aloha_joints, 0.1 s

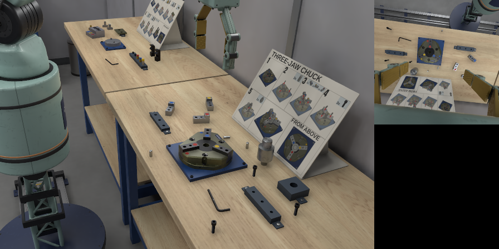R joints 35 23 113 0 44 -35, 566 -376 319, 0 0 -100, 0 100 0, 176. Torso joints 218. Base. Camera 53 -1352 717, 35 79 -50, 92 -39 3
[0.612, 0.405, 1.974, 0.000, 0.763, -0.612, 1.00, 0.218, 0.000, 0.000, 0.000]

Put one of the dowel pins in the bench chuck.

[0.612, 0.402, 1.972, 0.000, 0.767, -0.612, 1.00, 0.196, 0.000, 0.000, 0.000]
